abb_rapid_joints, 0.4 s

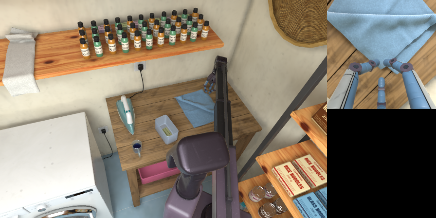R joints -18 276 273 8 -104 -40, 925 320 75, -27 6 -96, 50 86 -9, 35, tips 0 -14 147, 12 7 147, -43 25 147. Torso joints 671. Camera -288 156 1250, 59 25 -77, 44 -90 4
MoveAbsJ [-18.0,276.1,273.2,8.2,-103.7,-40.3], vmax, fine, tool0;
g_MoveTo 35.2;
Set_thumb [0.0,-13.6,146.6];
Set_index [11.8,7.0,146.6];
Set_middle [-42.8,24.7,146.5];
Set_torso [671.2];

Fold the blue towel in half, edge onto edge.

g_MoveTo 35.5;
Set_thumb [0.0,-13.1,146.2];
Set_index [11.9,6.8,146.4];
Set_middle [-42.8,24.4,146.6];
Set_torso [629.6];
